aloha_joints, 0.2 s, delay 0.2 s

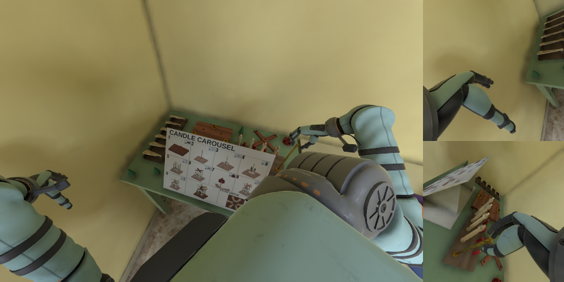R joints -44 31 70 122 127 -110 -6, 95 -539 243, 1 0 -100, 98 20 1, 22, tips 13 22 105, 20 56 105, 6 56 105. L joints 29 -7 -1 125 51 -151 66, 439 154 265, 0 0 -100, -100 0 0, 81, tips 13 10 103, 18 -89 104, 3 -90 105. Torso joints 342. Base. Head -41 49. Camera 68 -53 668, 47 -43 -77, -66 -75 2
[0.507, -0.124, -0.024, 2.190, 0.891, -2.643, 1.148, 1.00, 0.013, 0.010, 0.103, 0.018, -0.089, 0.104, 0.003, -0.090, 0.105, -0.768, 0.535, 1.226, 2.131, 2.210, -1.921, -0.109, 0.27, 0.013, 0.022, 0.105, 0.020, 0.056, 0.105, 0.006, 0.056, 0.105, 0.342, 0.000, 0.000, 0.000, -0.719, 0.850]

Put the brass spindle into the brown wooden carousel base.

[0.513, -0.131, -0.019, 2.192, 0.893, -2.654, 1.149, 1.00, 0.013, 0.010, 0.103, 0.018, -0.089, 0.104, 0.003, -0.090, 0.105, -0.688, 0.436, 1.168, 2.103, 2.100, -1.946, -0.188, 0.16, 0.013, 0.027, 0.105, 0.020, 0.051, 0.105, 0.006, 0.051, 0.105, 0.341, 0.000, 0.000, 0.000, -0.718, 0.850]
